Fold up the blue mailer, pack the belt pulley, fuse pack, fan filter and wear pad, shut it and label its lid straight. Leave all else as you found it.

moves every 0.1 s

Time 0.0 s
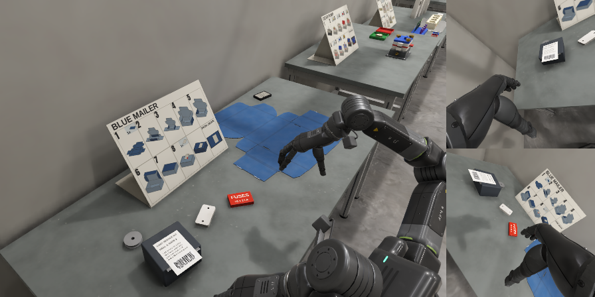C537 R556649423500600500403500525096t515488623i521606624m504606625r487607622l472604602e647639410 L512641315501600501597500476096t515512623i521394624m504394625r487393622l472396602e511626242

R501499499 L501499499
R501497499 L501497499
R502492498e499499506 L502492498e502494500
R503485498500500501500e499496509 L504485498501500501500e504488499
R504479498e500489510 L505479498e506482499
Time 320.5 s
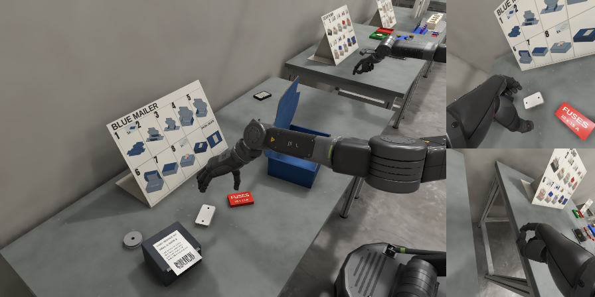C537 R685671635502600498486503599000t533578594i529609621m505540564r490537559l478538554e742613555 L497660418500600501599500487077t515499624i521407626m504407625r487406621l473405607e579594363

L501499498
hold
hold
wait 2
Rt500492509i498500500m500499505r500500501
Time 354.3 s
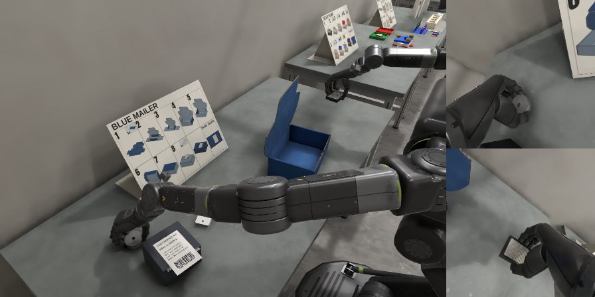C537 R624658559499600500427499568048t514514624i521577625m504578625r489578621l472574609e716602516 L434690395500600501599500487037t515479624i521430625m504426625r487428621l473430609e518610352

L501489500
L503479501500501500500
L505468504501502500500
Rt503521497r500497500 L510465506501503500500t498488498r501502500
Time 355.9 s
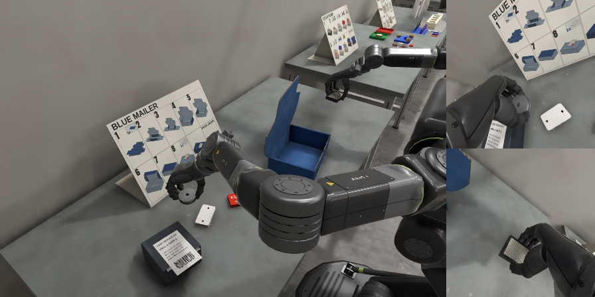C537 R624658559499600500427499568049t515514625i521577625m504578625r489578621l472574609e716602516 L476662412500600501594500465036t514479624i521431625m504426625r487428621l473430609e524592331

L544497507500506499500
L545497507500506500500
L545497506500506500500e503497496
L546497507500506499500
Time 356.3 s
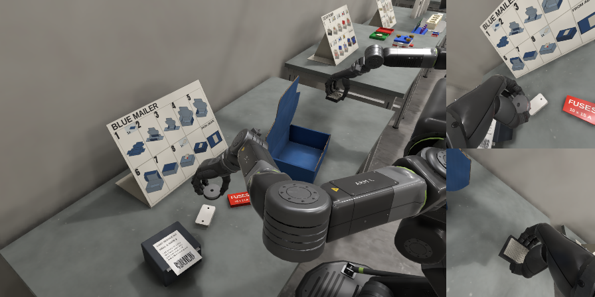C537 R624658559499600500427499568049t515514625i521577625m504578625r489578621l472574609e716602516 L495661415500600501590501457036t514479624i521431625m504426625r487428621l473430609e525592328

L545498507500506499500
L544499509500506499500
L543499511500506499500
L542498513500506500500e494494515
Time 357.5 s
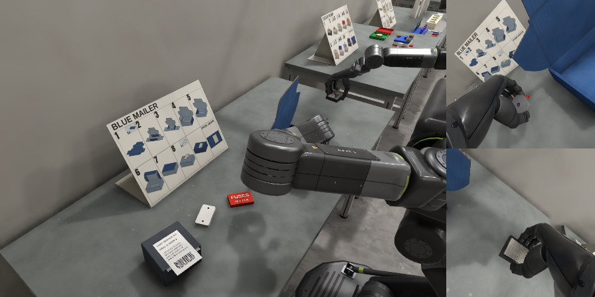C537 R624658560499600500427499568048t515514624i521577625m504578625r488578622l472574609e716602516 L542660436501600501579500439036t514479624i521431625m504426625r487428621l473430609e519587358

L532501531500503500500e502499554
L532503531500503499500e505501553
L531501532501504499500
L529503531500504500500
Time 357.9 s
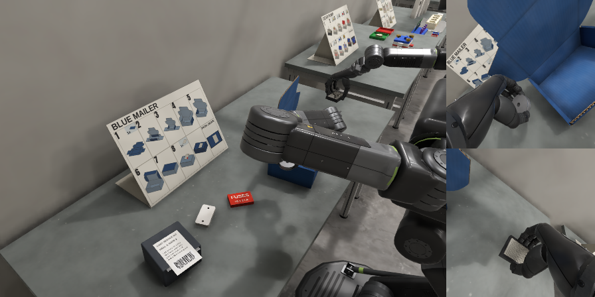C537 R624658560499600500427499568048t515514624i521577625m504578625r488578622l472574609e716602516 L555661449501600501576499435036t515479624i521431625m504426625r487428621l473430609e521587379

L525504533500503500500
L521507536e514506544
L516513540501501500500e516510543
L512517541e517513540
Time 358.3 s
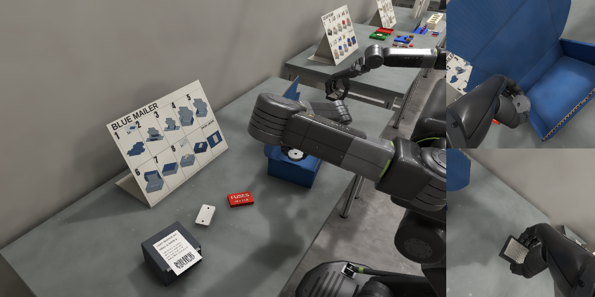C537 R624658560499600501427499568048t515514624i521577625m504578625r488578622l472574609e716602516 L564664464501600501574500433036t515479624i521431625m504426625r487428621l473430609e526590397

L508523534
L504525525
L502533513
L501537505e506524512
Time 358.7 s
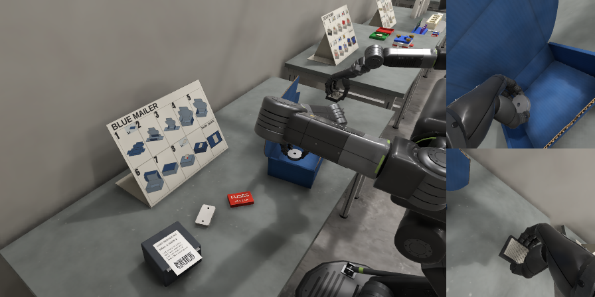C537 R624658560499600500427499568048t515514624i521577625m504578625r488578622l472574609e716602516 L566675475501600501574500433036t515479624i521431625m504426625r487428621l473430609e531598407

L500535500
L500526499
L500514499
hold
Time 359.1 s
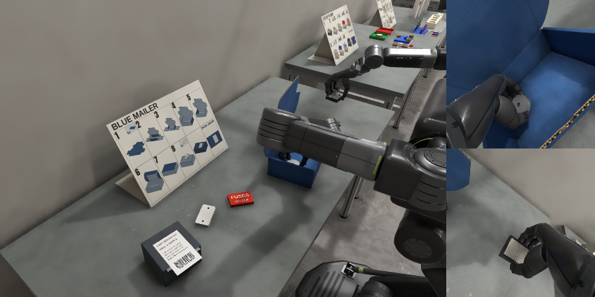C537 R624658560499600500427499568048t515514624i521577625m504578625r488578622l472574609e716602516 L566687476501600501574500433036t515479624i521431625m504426625r487428621l473430609e532606409

hold
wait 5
L499499499
L499501499
L499503499
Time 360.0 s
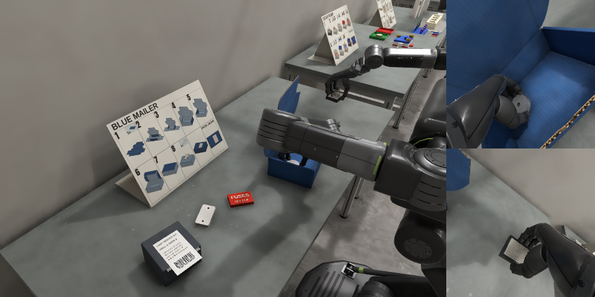C537 R624658560499600500427499568048t515514624i521577625m504578625r488578622l472574609e716602516 L566687476501600501574500433036t515479624i521431625m504426625r487428621l473430609e532606409

L500504499
Ri499487498r501497499 L500503500500499500500
L500503500
L499503499
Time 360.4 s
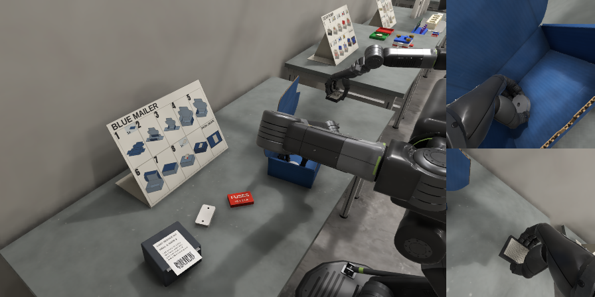C537 R624658560499600500427499568048t515514624i521577625m504578625r488578621l472574609e716602516 L566689476501600501575500434036t515479624i521431625m504426625r487428621l473430609e532607409

L499504499
L499503499
L500499499
hold
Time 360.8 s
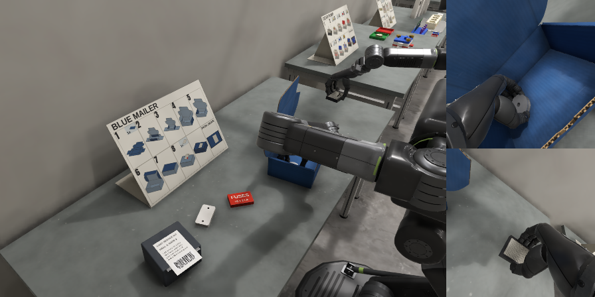C537 R624658559499600501427499568048t515514624i520577625m504578625r488578621l472574609e716602516 L566690476501600501575500434036t515479624i521431625m504426625r487428621l473430609e532608409

L500499499
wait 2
Lt499483496
Lt499486497i499504499m501507498
Lt500495499i500502499m500503499r500501500
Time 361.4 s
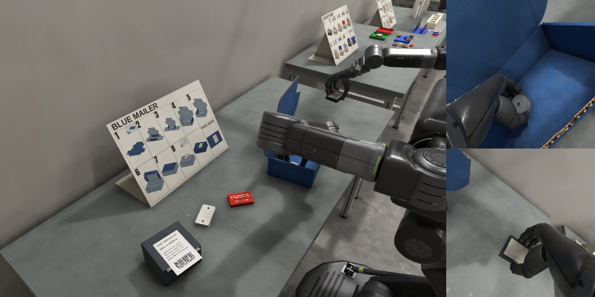C537 R624658560499600500427499568048t515514624i520577625m504578625r488578621l472574609e716602516 L566690476501600501575500434036t515479624i521430625m504426625r487428621l473430609e532608409

Lt500501500i500499500m500499500r500499500
Lt500501500i500499500l500498500
Lt500501500i500498500m500498500r500498500l500497500
Lt500502500i500497500m500497500r500497500l500496500
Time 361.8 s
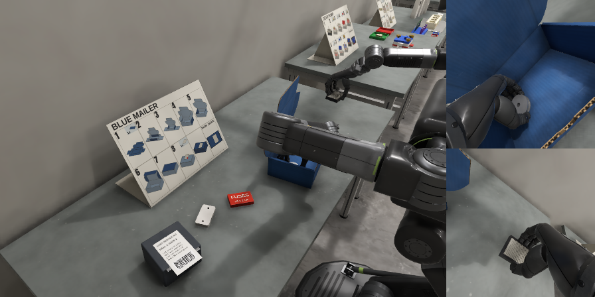C537 R624658560499600500427499568048t515514624i520577625m504578625r488578621l472574609e716602516 L566690476501600501575500434040t515481624i521429624m503424625r487426621l473428609e532608409

Lt500505500i500493500m500494500r500494500l500494500
Lt500511500i500487501m500488500r500489500l500485500
Lt500514501i500485501m501482500r500486500l500485500
Lt500510500m501487500
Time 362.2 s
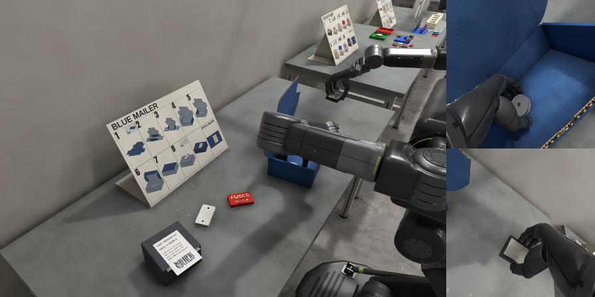C537 R624658560499600500427499568048t515514624i520577625m504578625r488578621l472574609e716602516 L566690476501600501575500434061t515491624i521416625m504413625r487416622l472414610e532608409

Li500494500m501491500
Lm500499500l500497499
Lm500504500
hold
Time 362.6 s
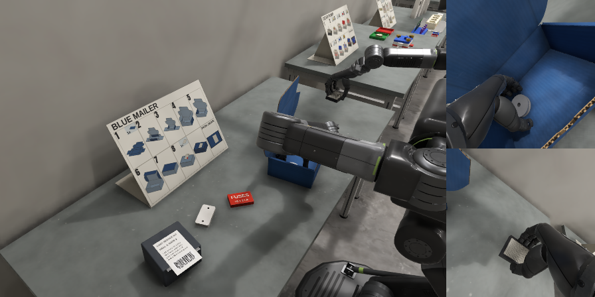C537 R624658560499600500427499568048t515514624i520577625m504578625r488578621l472574609e716602516 L566690476501600501575500434072t515495624i521411625m504407625r487410621l472409608e532608409

Lm500505500
Lm500502500
L500498499
L500492498
L500482498
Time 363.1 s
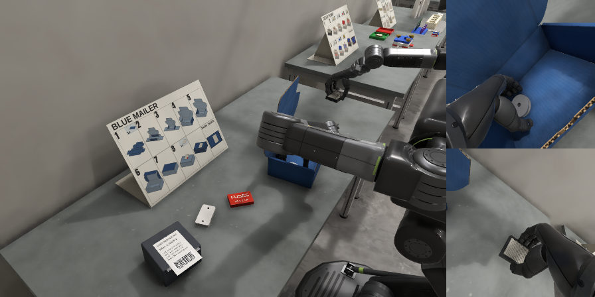C537 R624658560499600500427499568048t515514624i520577625m504578625r488578621l472574609e716602516 L566689476501600501575500434070t515496624i521411625m504410625r487410621l472408608e532607409

L500471498
L501464498e498476497
Ri500487498r499498500 L501462495499502500500e498473495
L501462491499503500500e496473491
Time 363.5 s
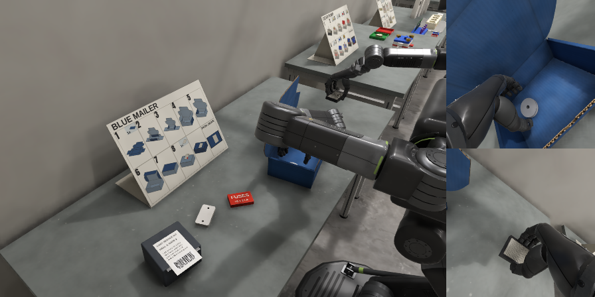C537 R624658560499600500427499568048t515514624i521577625m504578625r488578621l472574609e716602516 L567676475501600501574500433070t515496624i521411625m504410625r487410621l472408608e531599407

L499464481500504500500e492476482
L497469472500505500500e489478475
L493479467500507500500e486483467
L489490467499508500500
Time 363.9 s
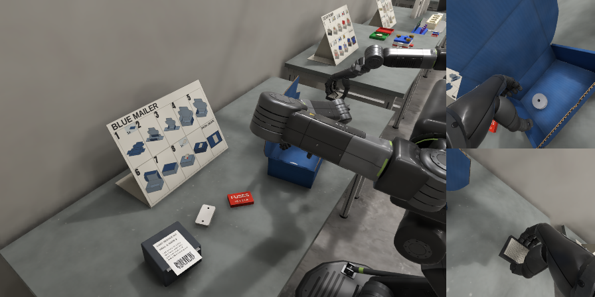C537 R624658559499600500427499568048t515514624i521577625m504578625r487578621l472574609e716603516 L565664466501600500569500428070t515496624i521411625m504410625r487410621l472408608e526590397

L484496466500510500500
L481501464499511500500
L478501462500511500500e487497445
L476500462500511500500
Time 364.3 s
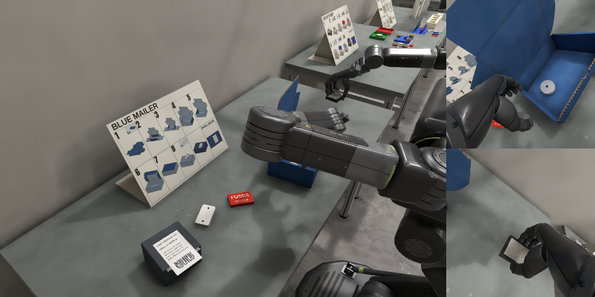C537 R624658560499600500427499568048t515514624i521577625m504578625r487578621l472574609e716602516 L558664452500600500558500419070t515496624i521411625m504410625r487410621l472408608e520589377

L477500464500511499500
L477500467500511499500
L474503472500510500500e503500447
L470504478500510500500
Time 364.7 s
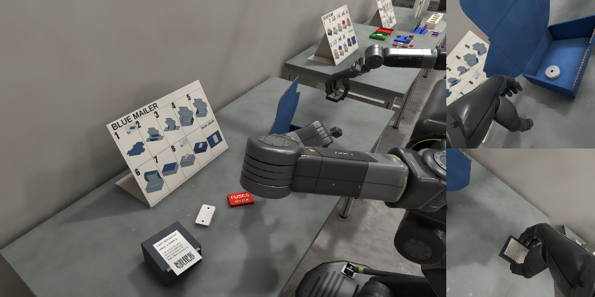C537 R624658559499600500427499568048t515514624i521577625m504578625r487578621l472574609e716603516 L548664439501600500545500411070t515496624i521411625m504410625r487410621l472408608e519589353

L463505486500509500500
L459509491499509500500
L455511496500509500500e504508480
L454513499500510500500e502510487
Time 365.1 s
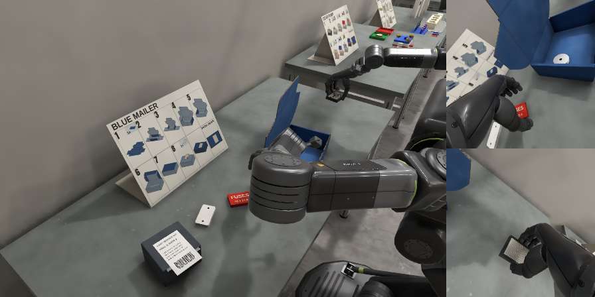C537 R624658560499600500427499568048t515514624i521577625m504578625r487578621l472574609e716602516 L533668435501600499533499406070t515496624i521411625m504410625r487410621l472408608e521590341

L459515500500509500500e500514493
L466516501500509501500e499512498
Re500501500 L476524499500506500500e498513503
L483529498e497512506
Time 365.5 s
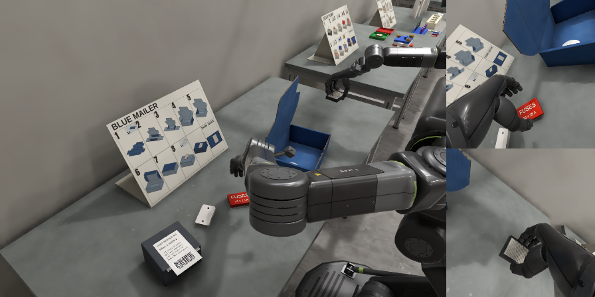C537 R624658560499600501427499568048t515514624i521577625m504578625r487578621l472574609e716601516 L518675436501600499522499402070t515496624i521411625m504410625r487410621l472408608e521595340

L491531497500501500500
L495522499
L498515499
hold
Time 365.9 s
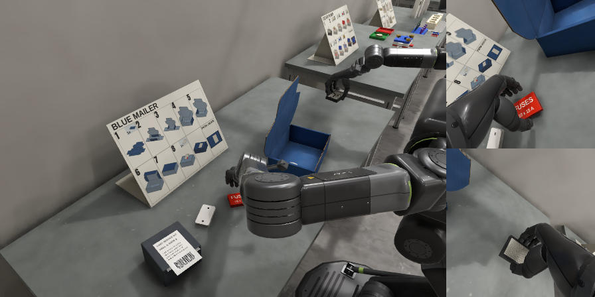C537 R624658560499600500427499568048t515514624i521577625m504578625r487578621l472574609e716602516 L516685435501600499521499402070t515496624i521411625m504410625r487410621l472408608e520600343

hold
hold
L500499499
L500500499
L500502498
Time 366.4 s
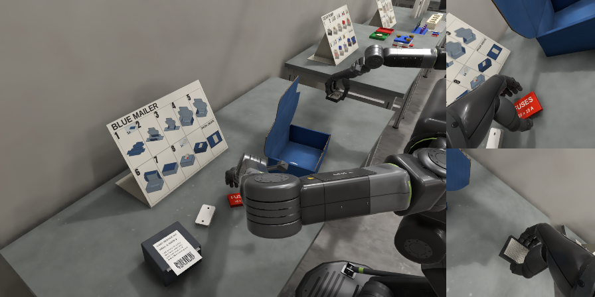C537 R624658560499600500427499568048t515514624i521577625m504578625r487578621l472574609e716602516 L516685435501600499521499402070t515496624i521411625m504410625r487410621l472408608e520600343

L499503498
L499504498
L499504499
L500504499501500500500
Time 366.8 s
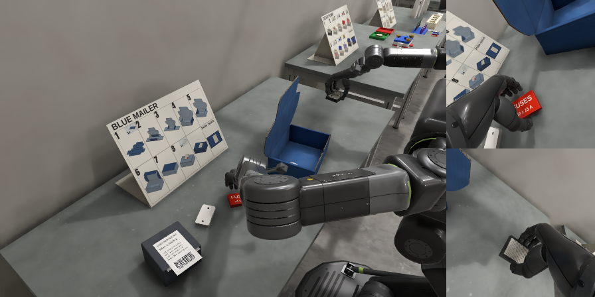C537 R624658560499600500427499568048t515514624i521577625m504578625r487578621l472574609e716602516 L516687435501600499521499402070t515496624i521411625m504410625r487410621l472408608e520601343

L500504499
L500504498
L500504498
L499504498
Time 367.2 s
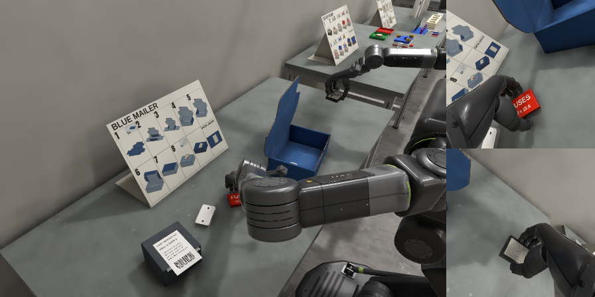C537 R624658560499600500427499568048t515514624i521577625m504578625r487578621l472574609e716602516 L516689434501600500521500402070t515496624i521411625m504410625r487410621l472408608e520602342

Rt499521497r501497500 L499504498
L499504498
L500504499
L500503499
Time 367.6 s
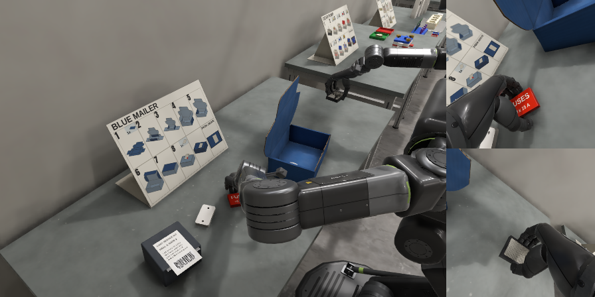C537 R624658560499600500427499568049t513514625i521577625m504578625r488578622l472574609e716602516 L515690434501600500521500402070t515496624i521411625m504411625r487410621l472408608e520603342

L500499499
Rt502521497 Lm499499501
hold
hold
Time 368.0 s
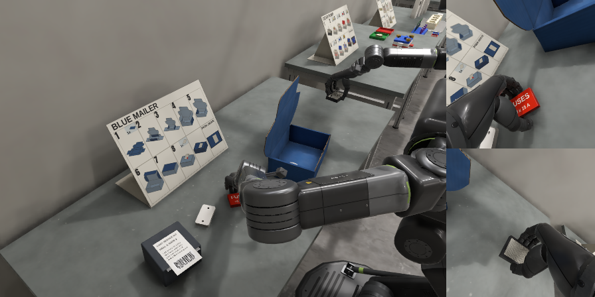C537 R624658560499600500427499568049t514514625i521577625m504578625r488578622l472574609e716602516 L515690434501600500521500402070t515496624i521411625m504410625r487410621l472408608e520603342

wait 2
Lt500496500i500503500m500503500r500503500l500503501
Lt500490500i500508500m500508500r500509500l500508501
Lt500487500i500512500m500512500r500512500l500511501
L500499499t500488500i500512500m500512500r500512500l500511500
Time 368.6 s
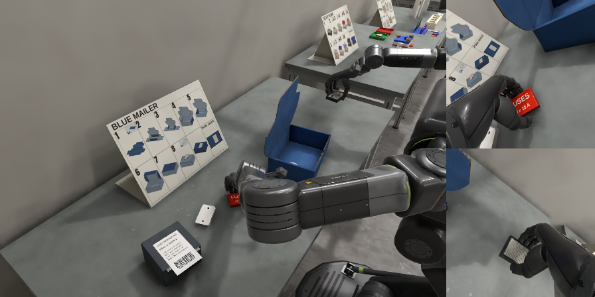C537 R624658560499600500427499568049t514514625i521577625m504578625r488578622l472574609e716602516 L515690434501600500521500402055t515488624i521418626m504417626r487418621l473416610e520603342

Lt500489500i500512500m500512500r500512500l500510500
Lt500501500i500501500m500501500r500505500l500505500
Lt501492499i500502499r501500500
Lt501483497i499505499m501499499r501501500
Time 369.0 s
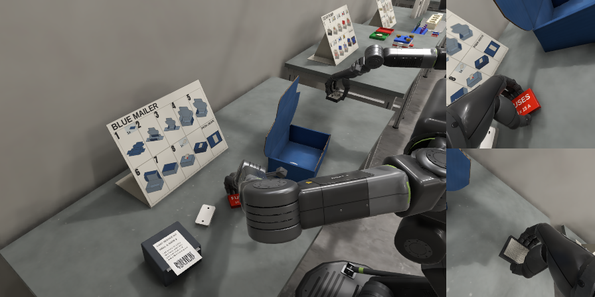C537 R624658560499600500427499568049t514514625i521577625m504578625r488578622l472574609e716602516 L515690434501600500521500402048t515486624i521423626m504423626r487425622l473425610e520603342

Lt501478496i499508498m501503498
Lt500481497i499510499
Lt500480496i500513498m500507499r500503499l500502500
hold
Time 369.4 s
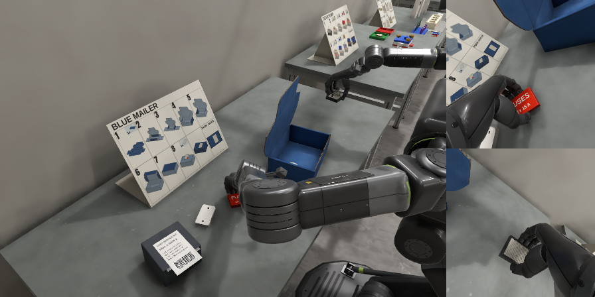C537 R624658560499600500427499568049t514514625i521577625m504578625r488578622l472574609e716602516 L515690434501600500521500402045t516482624i521422625m504422625r487423622l472425610e520603342

hold
hold
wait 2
L500490499
Rt502522497m501496500r500497499 L501479499
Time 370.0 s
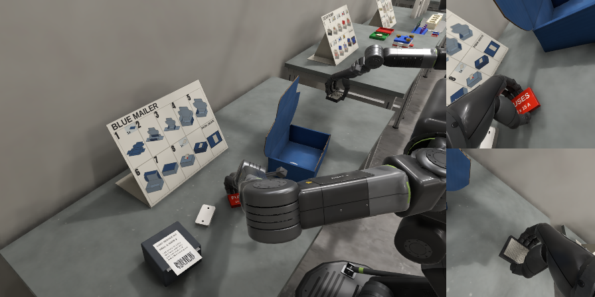C537 R624658560499600500427499568049t514514625i521577625m504578625r488578622l472574609e716602516 L516689434501600500521500402045t516482624i521422625m504423625r487423622l472427610e520603342

L503468498501499501500
L508464497
L515467496500496500500t499481496
L524471496500493499500
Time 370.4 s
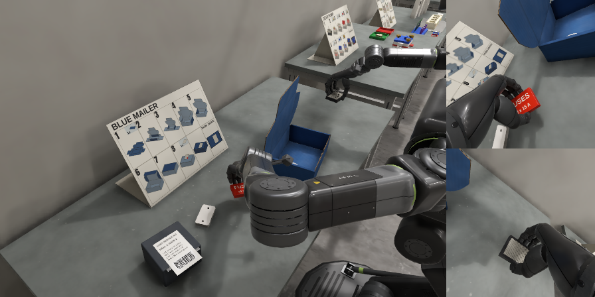C537 R624658559499600500427499568049t515514625i521577625m504578626r488578621l472574609e716602516 L518676433500600501524501403045t516482624i521423625m504423625r487423622l472427610e521598337

L535476497500491499500
L543477498500490500500e500495501
L548480501499490500500
L548483504499491500500
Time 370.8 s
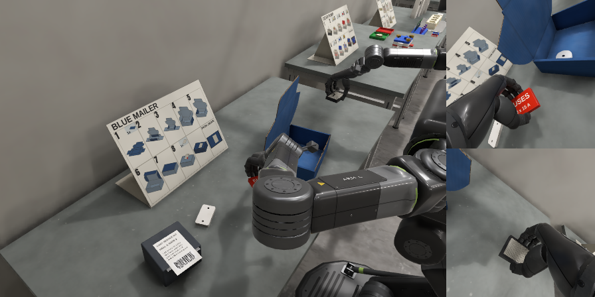C537 R624658559499600500427499568049t515514625i521577625m504578626r488578621l472574609e716603516 L534667433500600501536501407045t515483624i521423625m504423625r487423622l472427610e521596337

L544488510500491500500
L537492516500490500500
L530495524500490499500
L523496530500490499500e496497560
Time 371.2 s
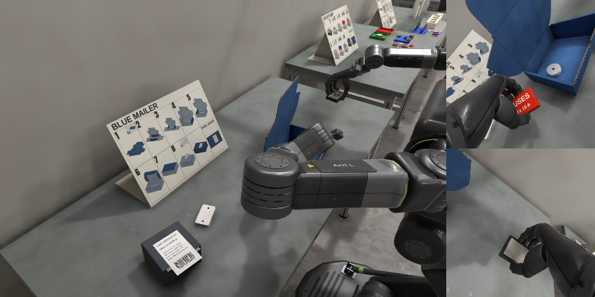C537 R624658559499600501427499568049t515514625i521577625m504578626r488578621l472574609e716603516 L550663439500600501549501413045t515483624i521423625m504423625r487423622l472427610e518596353

L520497535500489500500e499497564
L520497538500489500500e504498565
L521498540500489500500e509502565
L520498540500489500500e514502561
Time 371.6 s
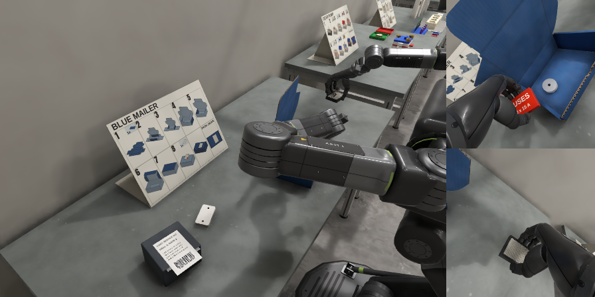C537 R624658560499600501427499568049t515514625i521577625m504578626r488578621l472574609e716602516 L559663454500600501561500421045t515482624i521423625m504423625r487423622l472427610e519596379

L519500539500490500500e517504557
L519500540501491500500e519504552
L519501541501493500500e522505548
L520502542501495500500e524506545
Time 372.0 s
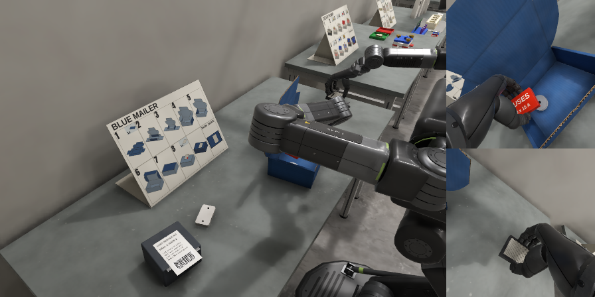C537 R624658560499600500427499568049t515514625i521577625m504578626r488578621l472574609e716602516 L567663470501600501571500430045t515482624i521423625m504423625r487423622l472427610e527597400

L520505542500496500500e526508543
L519508541500496500500e527510540
L517509538501496500500e526515535
L514512534501497501500e524527528
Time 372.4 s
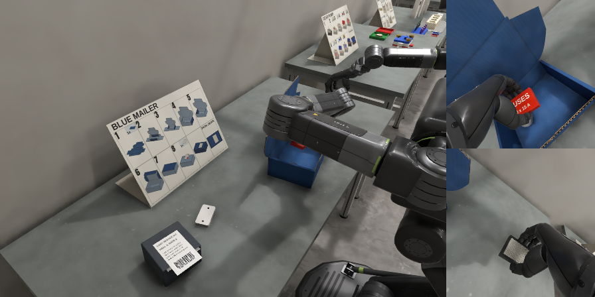C537 R624658560499600500427499568049t515514625i521577625m504578626r488578621l472574609e716602516 L574666486501600500575500433045t515482624i521423625m504423625r487423622l472427610e538601416

L510518528501498501500e521539520
L507524523501498500500e519544513
L504534515e516548506
L503539509e515549501
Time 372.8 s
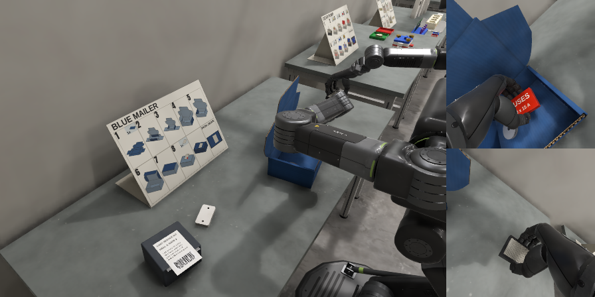C537 R624658560499600500427499568049t515514625i521577625m504578626r488578621l472574609e716602516 L578676498501600500577500436045t515482624i521423625m504423625r487423622l472427610e545618422

L501535504e512542497
L501526500e509532496
L500513499e506519497
hold
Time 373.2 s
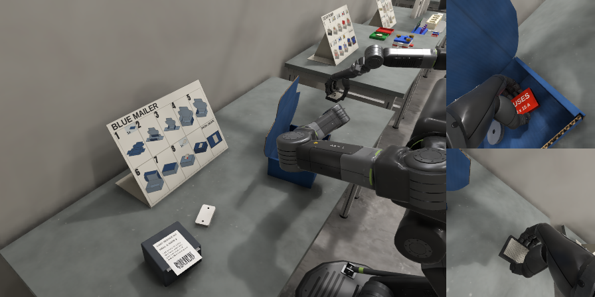C537 R624658560499600500427499568049t515514625i521577625m504578626r488578621l472574609e716602516 L579687499500600501577500436045t515482624i521423625m504423625r487423622l472427610e548631420

hold
hold
hold
Rt501521496r500498500 L500500499
L500501498e503506500
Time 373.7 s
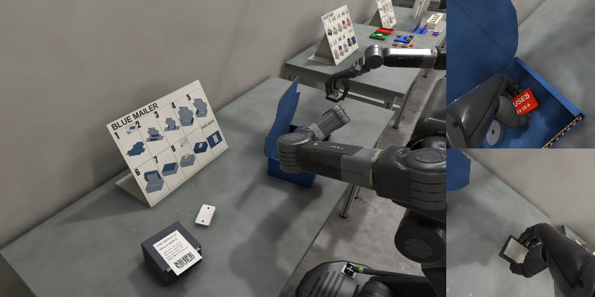C537 R624658560499600500427499568049t515514625i521577625m504578626r488578621l472574609e716602516 L578688499500600501577500436045t515482624i521423625m504423625r487423622l472427610e549632420

L500502498e503510498
Rm500495499 L500502498e504511498
L500502498e503508499
L500503498e503505499
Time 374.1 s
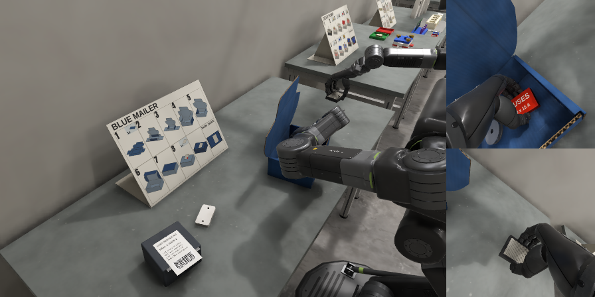C537 R624658560499600500427499568048t515514625i521578625m504578626r488578621l472574609e716602516 L579689498500600501577500436045t515482624i521423625m504423625r487423622l472427610e549635419

L500503498
L500503499500500499500
hold
L500499499500500500500
hold
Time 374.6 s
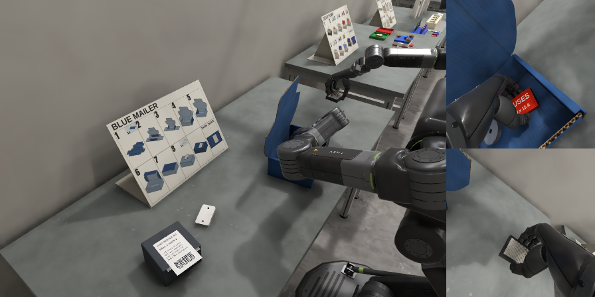C537 R624658559499600500427499568048t515514625i521578625m504578626r488578621l472574609e716602516 L579689498501600501577500436045t515483624i521423625m504423625r487423621l472427610e550636418

L500499499
R500498499
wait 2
Lt499486498i500508499m500504499r500502500
Lt500496500i500502500m500501500r500501500
Lt500501500i500499500m500499500r500499500l500499500
Lt500501500i500498500m500498500r500498500l500498500
Lt500501500i500498500m500498500r500498500l500497500
Lt500502500i500498500m500497500r500497500l500497500
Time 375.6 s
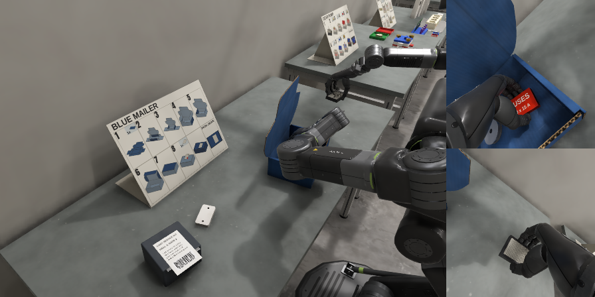C537 R624658560499600500427499568048t515514625i521578625m504578626r488578621l472574609e716602516 L579689498501600501577500436049t515485624i521420625m504421625r487421622l472424610e550636418

Lt500507500i500494500m500494500r500494500l500491500
Lt500510500i500491500m500491500r500490500l500488500
Lm500491500
Ll501495499
